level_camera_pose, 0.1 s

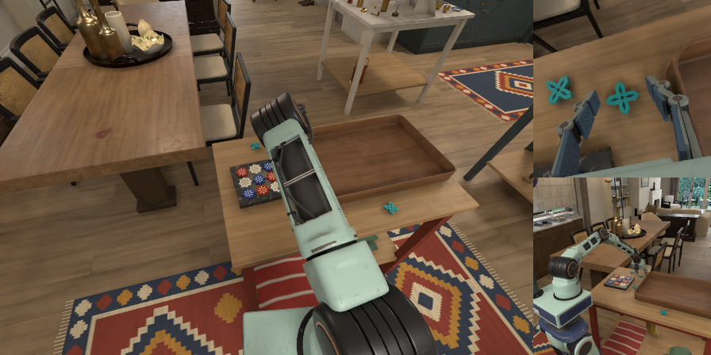R 59 726 814, -11 85 52, 97 -2 23, 74. Base. Camera 762, 0 76 65, 100 0 0
R515681454489585552597498523074 B500500500

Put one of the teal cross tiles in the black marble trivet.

R514683453489585552597498523067
